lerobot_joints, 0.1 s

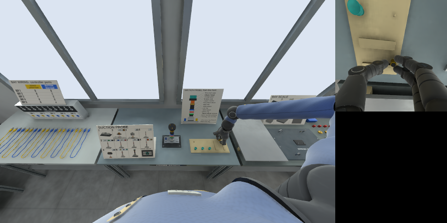R joints 77 68 -121 108 -54 -24 133, 527 -553 39, 2 -15 -99, 99 -11 3, 12, tips 0 -18 176, 15 17 178, -15 17 178. Torso joints 936. Base. Head -9 48. Camera 134 -22 950, 66 -10 -75, -16 -99 -1
{"j1.pos": 77.1, "j2.pos": 68.2, "j3.pos": -121.0, "j4.pos": 107.6, "j5.pos": -54.1, "j6.pos": -24.5, "j7.pos": 133.0, "grip.pos": 8, "thumb_x.pos": 0.0, "thumb_y.pos": -18.0, "thumb_z.pos": 176.5, "index_x.pos": 15.2, "index_y.pos": 16.8, "index_z.pos": 178.2, "middle_x.pos": -15.2, "middle_y.pos": 16.9, "middle_z.pos": 178.1, "t1.pos": 935.9, "forward.pos": 0.0, "left.pos": 0.0, "turn_left.pos": 0.0, "pan.pos": -9.0, "tilt.pos": 48.1}

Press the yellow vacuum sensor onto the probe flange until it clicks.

{"j1.pos": 77.1, "j2.pos": 68.1, "j3.pos": -121.0, "j4.pos": 107.5, "j5.pos": -54.0, "j6.pos": -24.4, "j7.pos": 132.6, "grip.pos": 2, "thumb_x.pos": 0.0, "thumb_y.pos": -12.9, "thumb_z.pos": 176.5, "index_x.pos": 15.2, "index_y.pos": 11.8, "index_z.pos": 178.3, "middle_x.pos": -15.2, "middle_y.pos": 11.8, "middle_z.pos": 178.1, "t1.pos": 935.9, "forward.pos": 0.0, "left.pos": 0.0, "turn_left.pos": 0.0, "pan.pos": -8.9, "tilt.pos": 48.1}
